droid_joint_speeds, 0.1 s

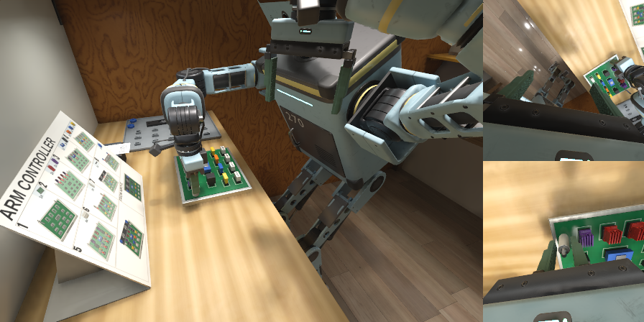R joints 118 10 -90 86 -92 90 -101, 510 6 855, -1 -1 -100, -6 -100 1, 28. L joints 162 52 -85 114 -49 112 -78, 354 241 1160, 0 0 -100, 52 -86 0, 110. Torso joints 352. Base. Camera 630 556 1293, -38 -75 -54, -89 45 0

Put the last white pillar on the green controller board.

[0.08, 0.00, 0.06, 0.01, 0.07, 0.08, 0.00, 0.69, 0.00, 0.00, 0.00, 0.00, 0.00, 0.00, 0.00, 0.00, 0.000, 0.000, 0.000, 0.00]
